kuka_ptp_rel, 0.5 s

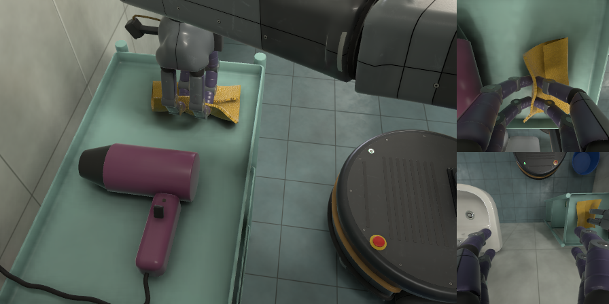R joints 112 30 -93 85 109 -100 -34, 680 -90 1123, 0 0 -100, 0 100 0, 151, tips 22 -87 176, 22 87 176, -22 87 176, -22 -87 176. L joints 90 47 -99 79 -91 82 -63, 671 234 846, 0 5 -100, -8 -100 -5, 0, tips 22 10 174, 22 -9 174, -22 -8 174, -22 8 173. Torso joints 576. Camera 538 698 1356, 9 -58 -81, -99 -15 -1

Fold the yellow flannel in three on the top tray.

; hold
